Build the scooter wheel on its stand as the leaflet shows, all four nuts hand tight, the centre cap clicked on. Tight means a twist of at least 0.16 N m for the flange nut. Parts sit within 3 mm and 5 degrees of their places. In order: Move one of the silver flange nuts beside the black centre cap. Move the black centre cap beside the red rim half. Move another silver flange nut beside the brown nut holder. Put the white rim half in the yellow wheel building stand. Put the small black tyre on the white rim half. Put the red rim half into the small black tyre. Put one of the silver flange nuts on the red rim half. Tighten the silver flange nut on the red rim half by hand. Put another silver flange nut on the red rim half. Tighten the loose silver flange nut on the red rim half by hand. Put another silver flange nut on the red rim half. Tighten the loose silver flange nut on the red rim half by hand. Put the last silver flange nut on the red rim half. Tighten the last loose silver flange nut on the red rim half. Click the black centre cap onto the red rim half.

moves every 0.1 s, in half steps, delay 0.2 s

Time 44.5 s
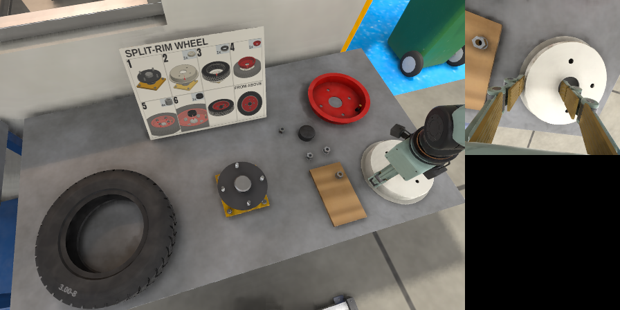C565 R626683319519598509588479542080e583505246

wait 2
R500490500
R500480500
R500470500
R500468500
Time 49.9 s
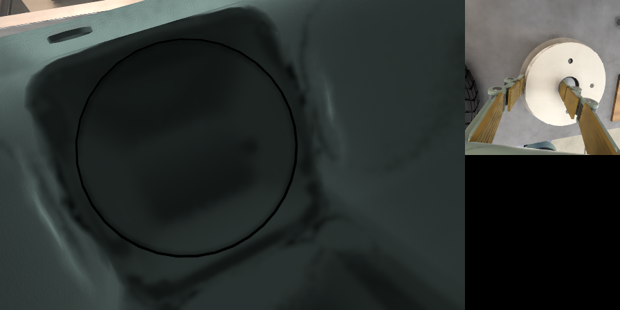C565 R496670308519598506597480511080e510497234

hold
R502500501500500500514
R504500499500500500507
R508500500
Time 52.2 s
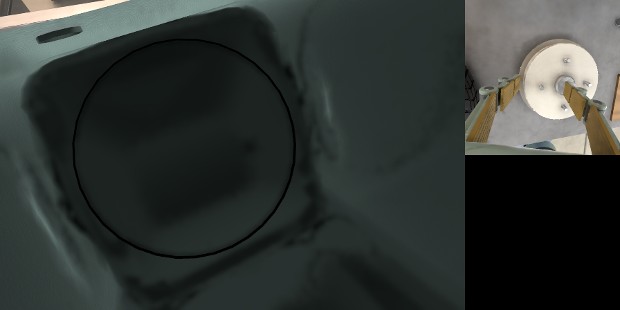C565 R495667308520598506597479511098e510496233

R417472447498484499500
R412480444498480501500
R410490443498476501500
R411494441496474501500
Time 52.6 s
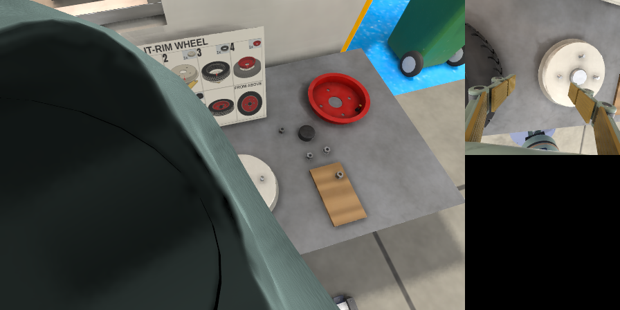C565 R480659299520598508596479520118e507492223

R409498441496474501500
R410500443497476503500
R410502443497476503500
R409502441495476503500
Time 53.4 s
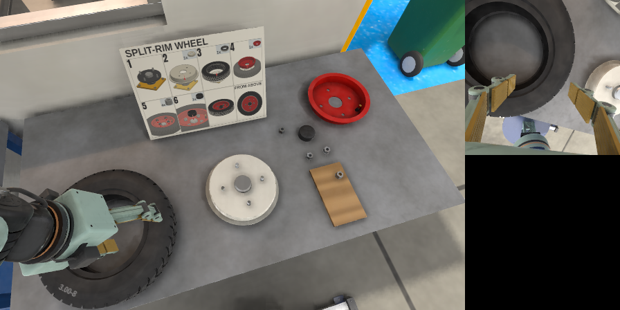C565 R440658274518597514581478553118e489492208

R408502443496476501500
R410500443498476501500
R408502443498476501500
R410502443498476501500
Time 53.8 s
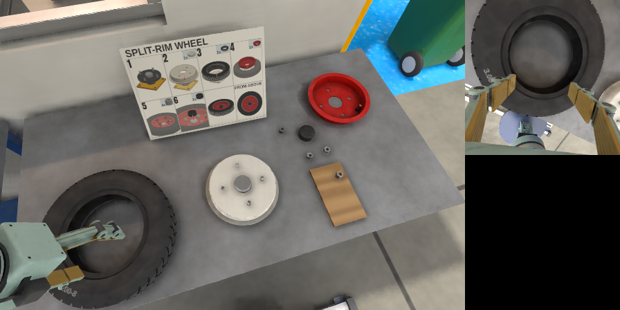C565 R420658262516597517570477567118e479494201

R414502444498478501500
R421502448498484501500
R438502462497490503500
R459502476497494503500
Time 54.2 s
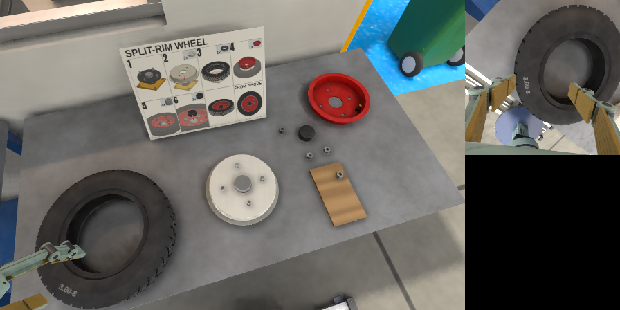C565 R401658250515597519558476578118e469497195

R480500488
hold
hold
hold
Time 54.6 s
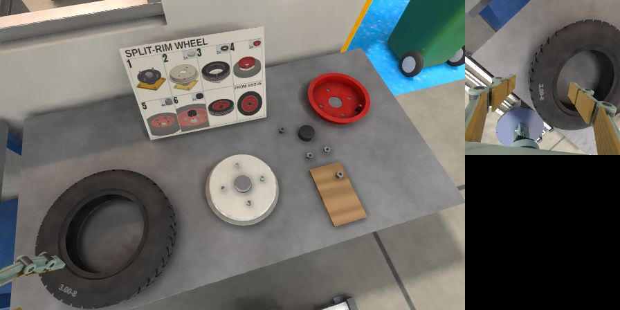C565 R394658245514597519555477580118e464499192

R508526502
R515552506
R513574512
R513576514
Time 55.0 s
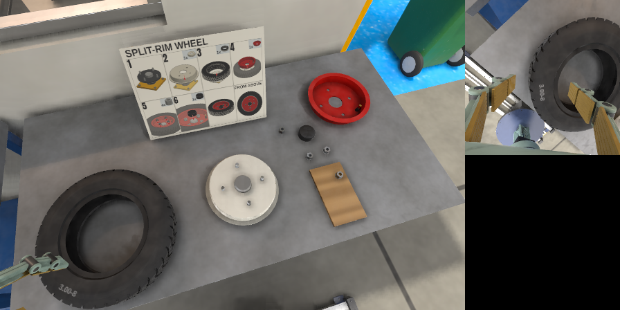C565 R395662245513597518555477580118e464499193

R509568513
R507554510
R505536505
R503526505
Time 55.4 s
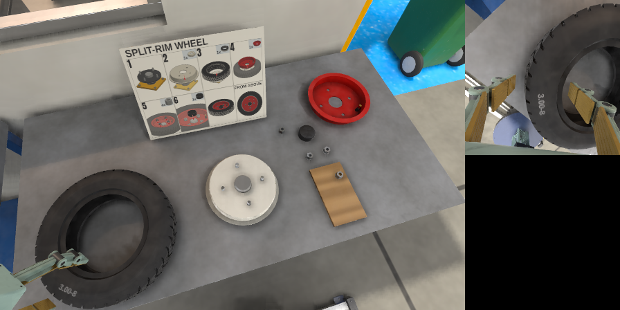C565 R397677248514597518555478580118e457505199

R503520503
R503520505
R501512502
R502504501
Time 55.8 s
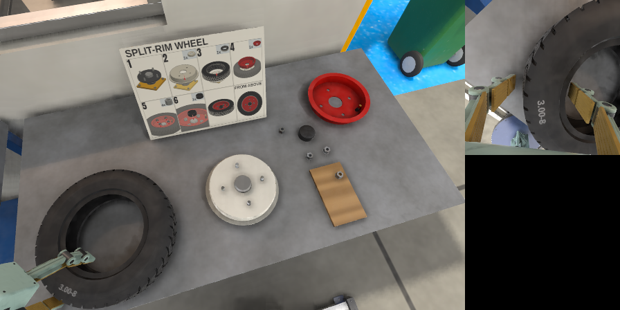C565 R398683249513597518555478580118e454508201

hold
R500500500500500500460
R500500500500500500460
R500500500500500500460
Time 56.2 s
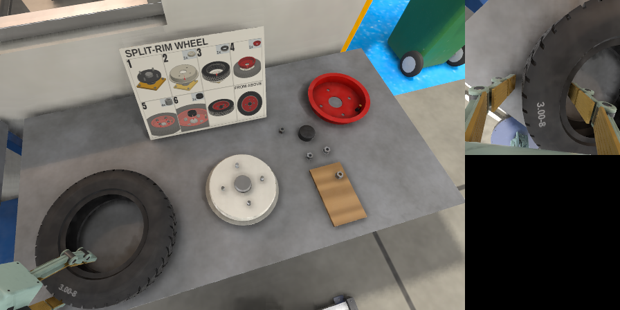C565 R398684249513597518555478580118e453509202

R500500500500500500460
R500500500500500500460
R500500500500500500464
hold
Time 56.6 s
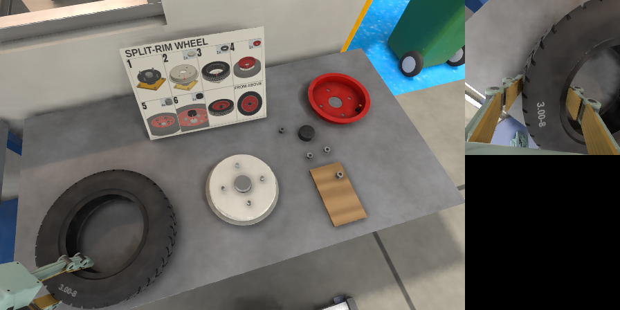C565 R398684249513597518555478580085e453509202

hold
hold
hold
R500492500
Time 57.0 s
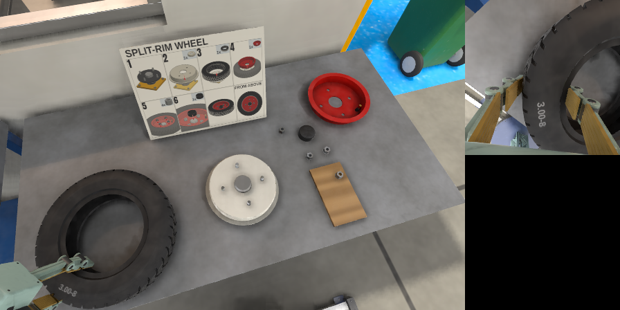C565 R398684249513598518555478581084e453509202

R498484499502502499500
R499472498507502498500
R497462495510502494500
R496454493513502491500
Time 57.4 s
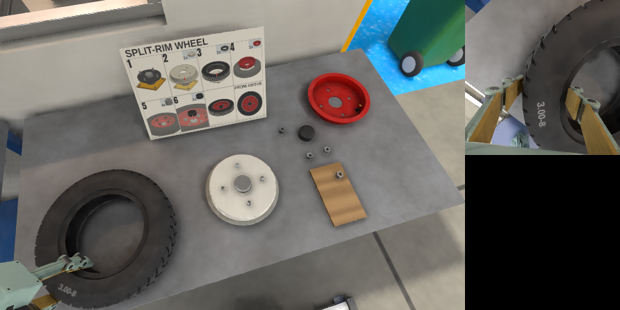C565 R398683249512598517555479581084e454509202

R497450497518502487500
R497454495521500485500
R498464493
R499474496
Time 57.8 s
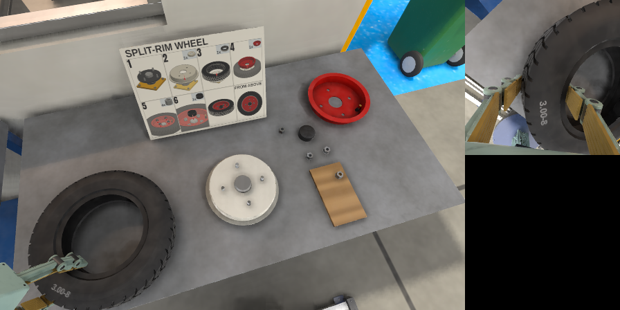C565 R398675249514597520556476579091e457506199

R499484498
hold
hold
R501486498
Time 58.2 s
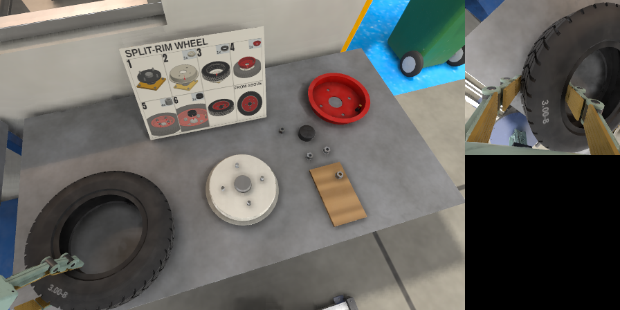C565 R397673248516596522555473579093e457504196

R502482501505498497500
R503474503500498500500
R505468505497500503500
R507460510492500506500
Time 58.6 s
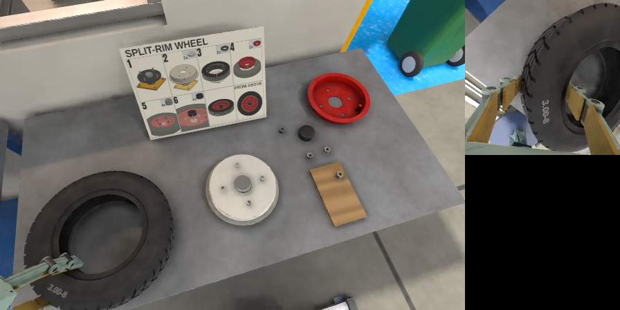C565 R397671248515596522555473579093e458504196

R511456513488500507500
R513452518485500510500
R513452520484502512500
R514450523484502512500
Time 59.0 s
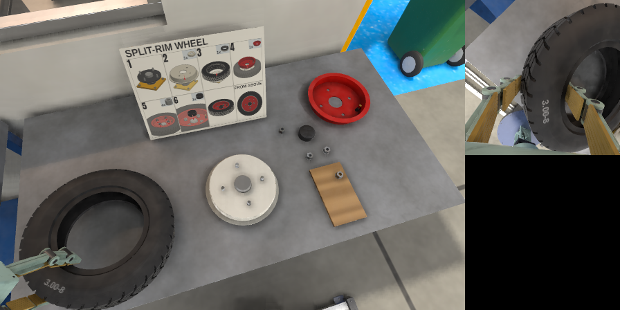C565 R399663250508599512556485582092e466500198

R518450526485502510500
R519450528487502509500
R519452528489502509500
R520454531490502507500
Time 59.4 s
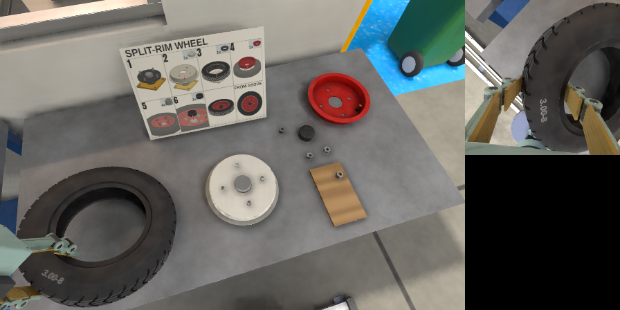C565 R402653255497600497557504582089e478495203

R522454531490502506500
R522454533490502506500
R524454534490502506500
R523456536492502506500
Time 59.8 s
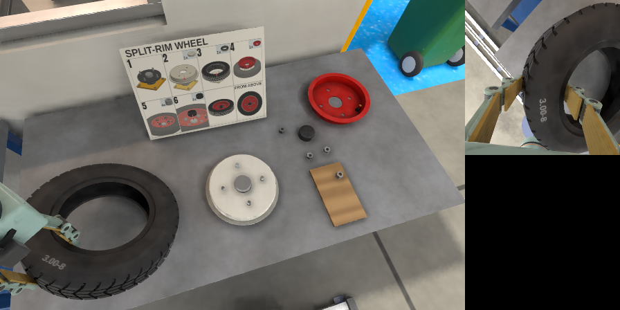C565 R406644261488598483556521581088e487493208

R525458536492502506500
R527460537493502504500
R527462537493502504500
R528464539493502504500
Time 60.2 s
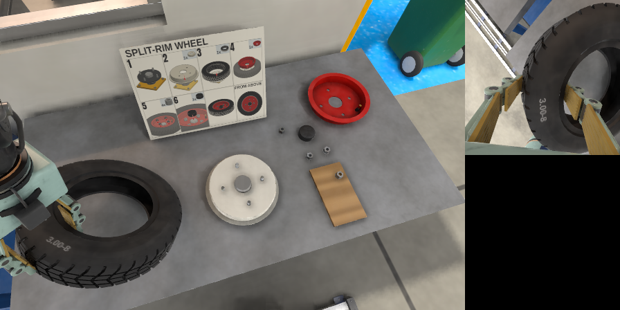C565 R411635268479593471553536577088e494493215

R528466541491502504500
R530468542491502504500
R530470542493502504500
R532472542493502504500
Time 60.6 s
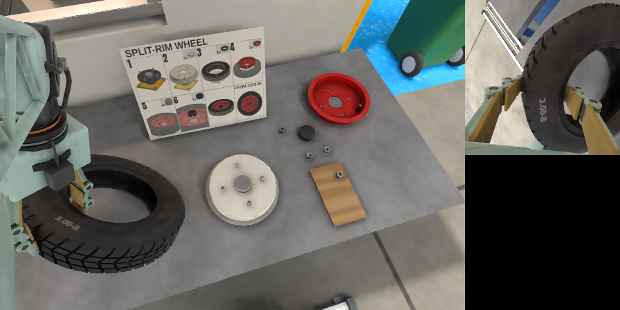C565 R416627275471587460549549572087e498495223

R532472542493502504500
R528466541493502502500
R523458536496500501500
R513454520501500498500
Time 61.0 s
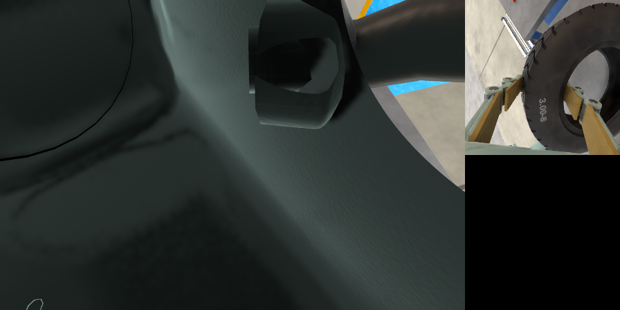C565 R423621284463578450545562565087e503498233

R508450509
R502458501
R501472502
R499486502
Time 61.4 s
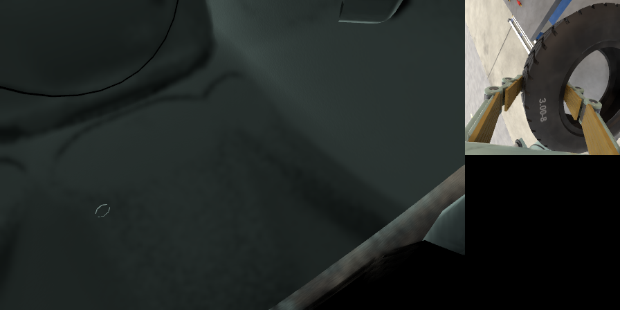C565 R425613288463576447545565562087e505500237

hold
hold
R502490501508500494500
hold
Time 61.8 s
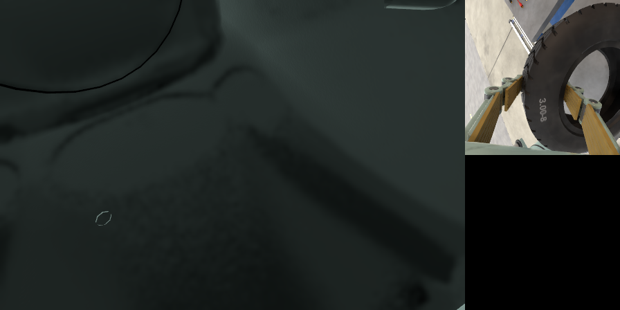C565 R425612288462576447544565562087e506499236

R502490501509500496500
hold
hold
hold
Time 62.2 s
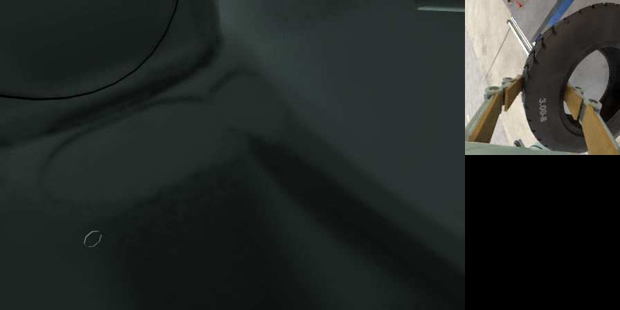C565 R425612288462577449544564563087e506498235

hold
R521482506506500493500
R538468511507502491500
R555456518508506494500
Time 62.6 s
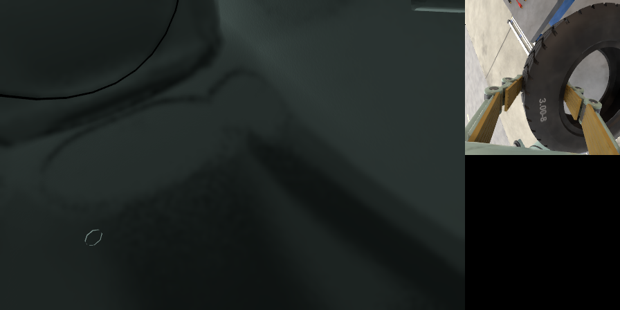C565 R425612288462577448544564563087e506498235

R565450519509508498500
R575450521507510498500
R574450523505510491500
R574456525505510491500
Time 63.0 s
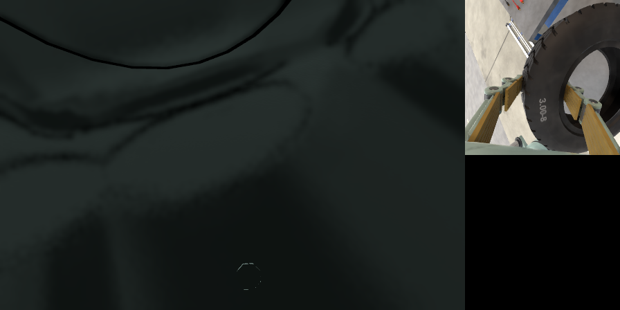C565 R438604291459577451547564561087e513495232

R574460523507510496500
R580466525507510498500
R584472526504512493500
R582480525505510489500
